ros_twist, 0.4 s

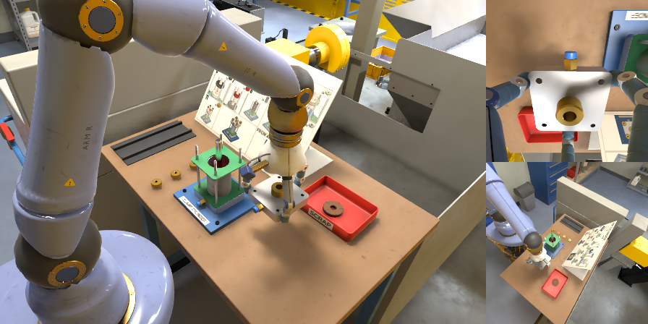R 447 -103 116, 0 0 -100, 59 80 0, 101, tips 0 -56 146, 54 33 146, -48 30 146. Base. Camera 1 -407 646, 57 52 -64, 69 -72 3

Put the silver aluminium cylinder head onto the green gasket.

twist: {linear: {x: 0.001, y: 0.002, z: 0.099}, angular: {x: 0.00, y: 0.00, z: 0.02}}
gripper: {position: 0.086}
thumb: {thumb_x: 0.000, thumb_y: 0.000, thumb_z: 0.000}
index: {index_x: 0.000, index_y: 0.000, index_z: 0.000}
middle: {middle_x: 0.000, middle_y: 0.000, middle_z: 0.000}
cmd_vel: {linear: {x: 0.000, y: 0.000}, angular: {z: 0.000}}
